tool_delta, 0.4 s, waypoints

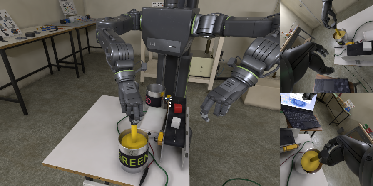R -11 330 438, 0 100 0, 36 0 -93, 24, tips 13 19 104, 20 55 105, 6 56 105, -8 36 47, -18 35 43. L 221 294 406, 0 100 0, 93 0 36, 44, tips 13 -11 104, 20 -68 106, 5 -68 105, -8 -34 55, -19 -34 49. Base. Camera 1196, 1 48 88, 100 -2 0

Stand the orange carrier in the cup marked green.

R500500530500500502486t503532488i498484494m499484492r500499500l501499501 L501500499500500500501t500501500i500500500r500500500l500500500 B500500500
